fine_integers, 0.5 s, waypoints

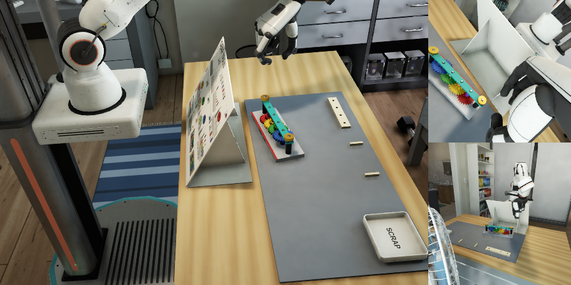R 617 152 196, 0 0 -100, -90 -44 0, 23, tips 23 35 154, 24 98 156, 9 62 105, -14 57 93, -30 55 84. Base. Camera 427 -1044 842, -2 78 -63, 100 -3 -7
61708,15235,19608,-26631,16601,-15,2335,2328,3544,15443,2365,9811,15605,883,6208,10531,-1403,5740,9337,-3011,5535,8444,0,0,0

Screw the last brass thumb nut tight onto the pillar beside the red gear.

done
